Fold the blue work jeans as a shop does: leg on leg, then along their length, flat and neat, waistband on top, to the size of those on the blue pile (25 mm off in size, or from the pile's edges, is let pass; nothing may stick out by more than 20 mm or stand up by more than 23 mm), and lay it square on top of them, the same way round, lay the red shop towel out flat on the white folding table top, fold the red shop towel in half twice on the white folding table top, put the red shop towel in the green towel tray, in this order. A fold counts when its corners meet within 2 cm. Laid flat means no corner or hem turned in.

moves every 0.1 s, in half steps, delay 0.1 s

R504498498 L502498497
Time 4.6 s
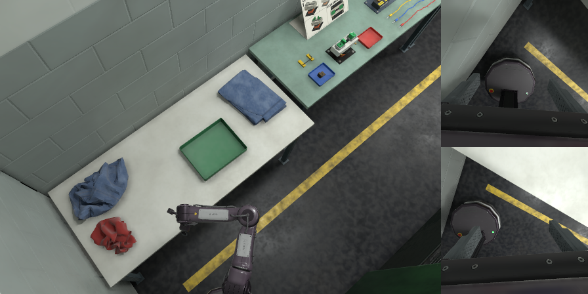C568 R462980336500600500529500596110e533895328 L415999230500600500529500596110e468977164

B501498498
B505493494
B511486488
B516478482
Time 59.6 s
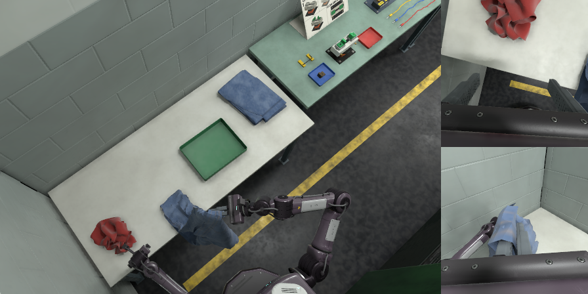C568 R492872328406534493493500600006e626879342 L395999299479596517565500576110e478964233

hold
hold
hold
hold
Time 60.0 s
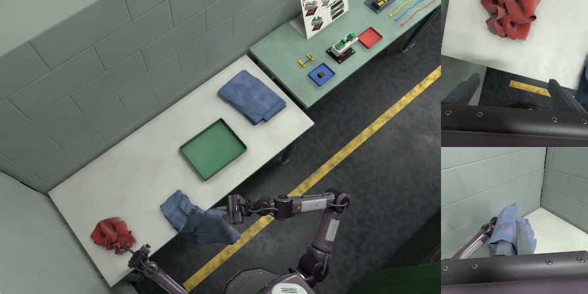C568 R492872328406534493493500600006e626879342 L395999299479596517565500576110e478964233

hold
hold
hold
hold
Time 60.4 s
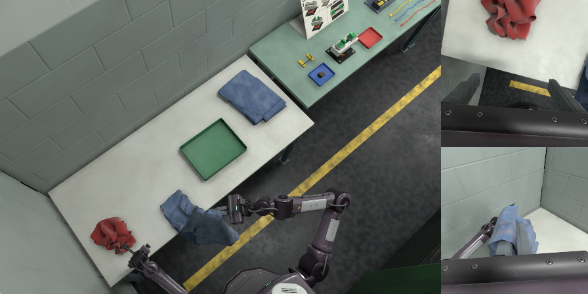C568 R492872328406534493493500600006e626879342 L395999299479596517565500576110e478964233

hold
hold
hold
hold
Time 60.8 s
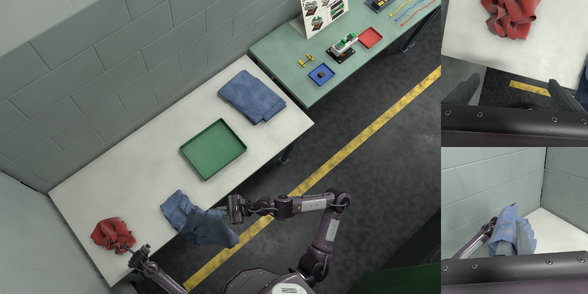C568 R492872328406534493493500600006e626879342 L395999299479596517565500576110e478964233

hold
hold
hold
hold
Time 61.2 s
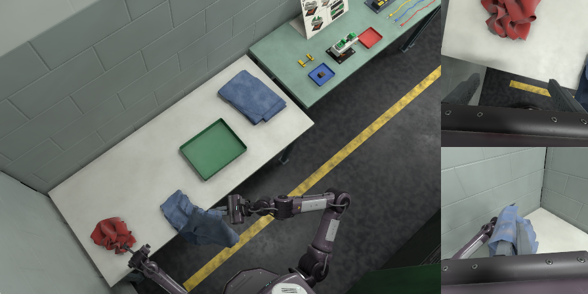C568 R492872328406534493493500600006e626879342 L395999299479596517565500576110e478964233

hold
hold
hold
hold
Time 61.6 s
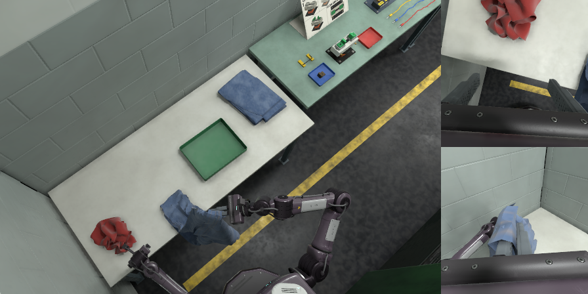C568 R492872328406534493493500600006e626879342 L395999299479596517565500576110e478964233

hold
hold
hold
hold
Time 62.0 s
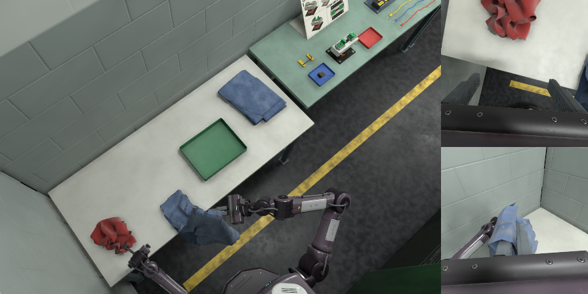C568 R492872328406534493493500600006e626879342 L395999299479596517565500576110e478964233

hold
hold
hold
hold
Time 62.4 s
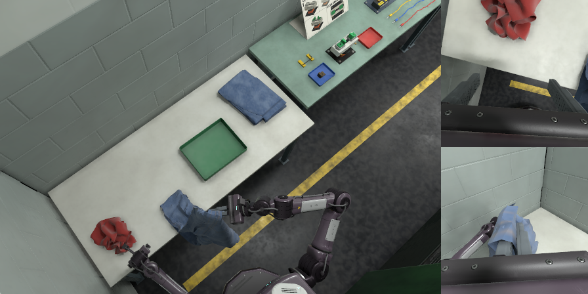C568 R492872328406534493493500600006e626879342 L395999299479596517565500576110e478964233

hold
hold
hold
hold
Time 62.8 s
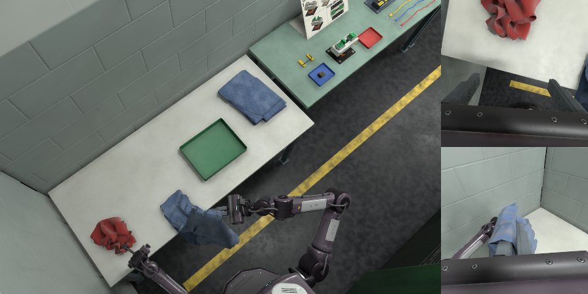C568 R492872328406534493493500600006e626879342 L395999299479596517565500576110e478964233

hold
hold
hold
hold
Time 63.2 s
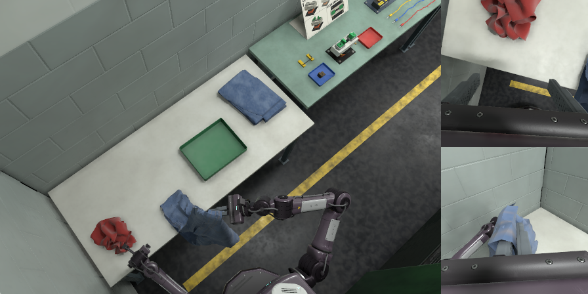C568 R492872328406534493493500600006e626879342 L395999299479596517565500576110e478964233

hold
hold
hold
hold
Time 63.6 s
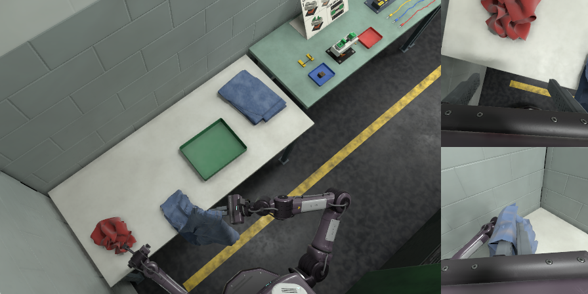C568 R492872328406534493493500600006e626879342 L395999299479596517565500576110e478964233

hold
hold
hold
hold
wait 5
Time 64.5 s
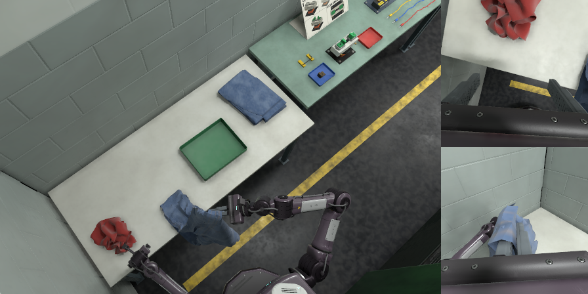C568 R492872328406534493493500600006e626879342 L395999299479596517565500576110e478964233

hold
hold
hold
hold
Le486494495
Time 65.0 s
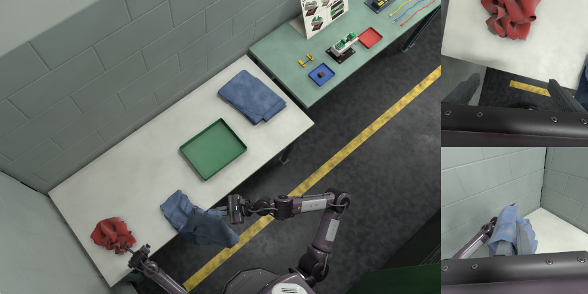C568 R492872328406534493493500600006e626879342 L395999299479596517565500576110e478964233

Le480492491
Le480488494
Le481486497
Le478486497
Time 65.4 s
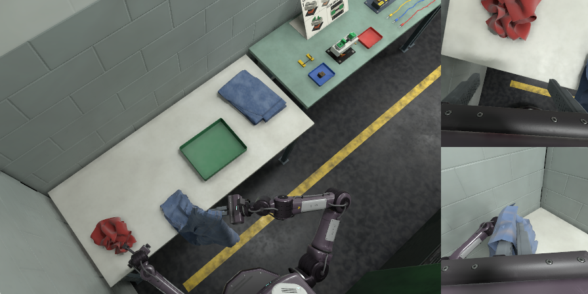C568 R492872328406534493493500600006e626879342 L395999299479596517565501576110e474963231

Le476486496
Le473482496
Le473480496
Le472478495
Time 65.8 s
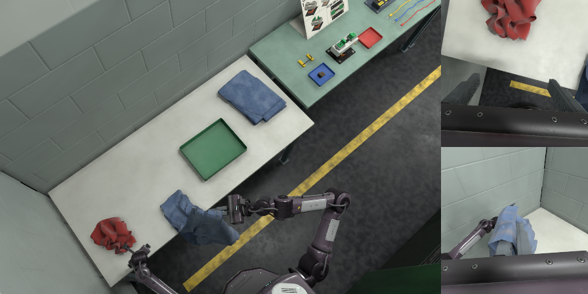C568 R492872328406534493493500600006e626879342 L395999299479596517565501576110e471961230

Le469476496
Le469472496
Le467470495
Le467470495
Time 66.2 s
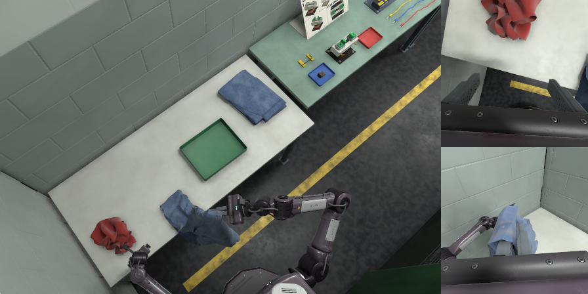C568 R492872328406534493493500600006e626879342 L395999299479596517565501576110e465957228

Le469470496
Le469466496
Le470466494
Le473466496
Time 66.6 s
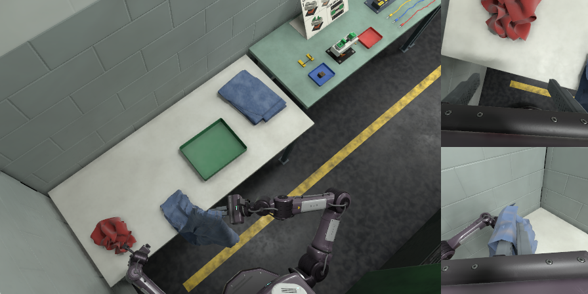C568 R492872328406534493493500600006e626879342 L395999299479596517565501576110e457950225

Le475466498
Le477464499
Le478466500
Le480466501
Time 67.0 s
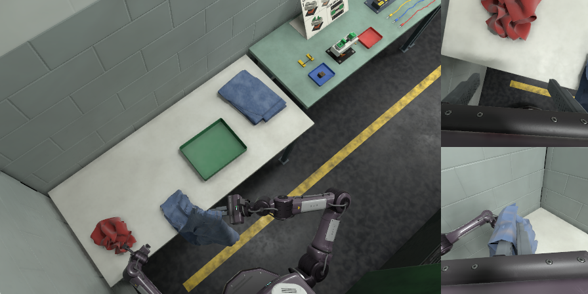C568 R492872328406534493493500600006e626879342 L395999299479596517565500576110e453945224

Le482466502
Le483466503
Le485466504
L511486498503504502500e485474490
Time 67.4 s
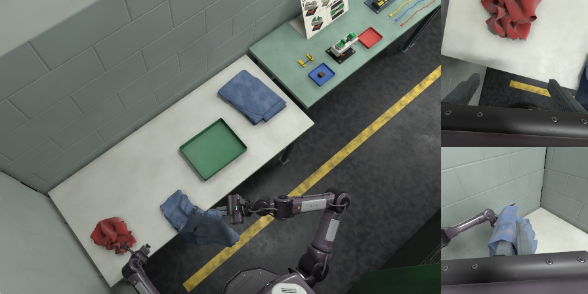C568 R492872328406534493493500600006e626879342 L395999299479596517565500576110e449938222

L531464497511516505500
R505496496 L548448494516528508500e486498428
L550442490518530510500
L549440488518530510500
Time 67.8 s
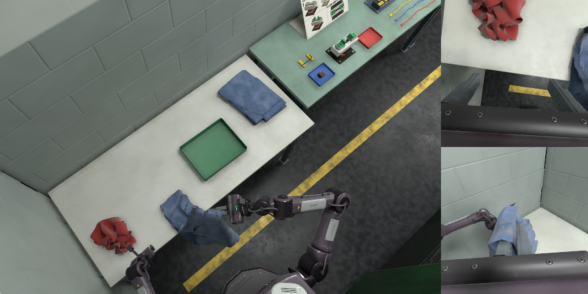C568 R492872328406534493493500600006e626879342 L402998298478593529575498566110e446935211

L551442489519530508500
L553442490519530508500
L557442490518530510500
L560440490518530510500
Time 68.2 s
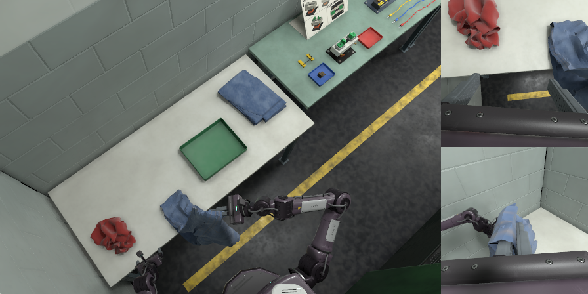C568 R492872328406534493493500600006e626879342 L413986296480587546588496547110e445933194

L557440490518530510500
L553440490518530510500
L547440491518530510500
L543442493519530508500
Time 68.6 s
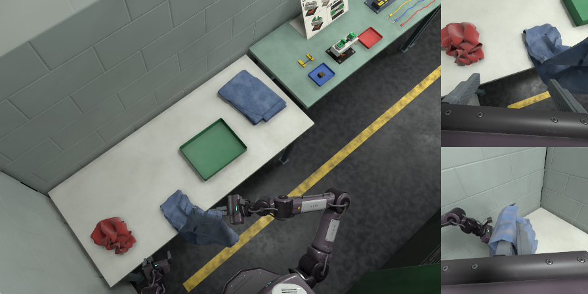C568 R492872328406534493493500600006e626879342 L426971294487577562598499522110e447925177

L538442497518528502500
L536442498516526498500
L532442495516526498500
L529442493516526498500
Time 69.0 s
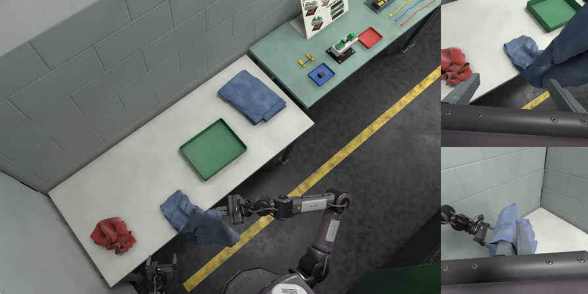C568 R492872328406534493493500600006e626879342 L434958293500568573600498501110e449918169

L523442494515526496500
L522440496515526496500
L523440494516526498500
L526442494516526498500
